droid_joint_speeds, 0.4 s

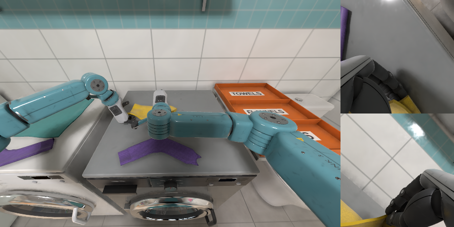R joints 92 7 -88 97 0 -90 88, 639 44 89, 65 0 -76, 76 0 65, 0, tips 13 39 125, 22 49 125, 5 49 127. L joints 96 43 -79 87 91 -74 -126, 637 202 22, 73 -15 -67, 67 38 64, 58, tips 4 17 120, 21 -56 125, 4 -57 125. Torso joints 184. Base. Head 0 40. Camera 208 0 396, 76 0 -65, 0 -100 0

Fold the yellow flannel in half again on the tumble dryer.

[-0.02, -0.01, -0.01, 0.01, -0.02, -0.02, 0.01, 1.00, 0.000, 0.000, 0.000, 0.000, 0.000, 0.000, 0.000, 0.000, 0.000, 0.00, 0.00, 0.00, 0.00, 0.00, 0.00, 0.00, 0.39, 0.000, 0.000, 0.000, 0.000, 0.000, 0.000, 0.000, 0.000, 0.000, 0.000, 0.000, 0.000, 0.000, 0.00, 0.00]
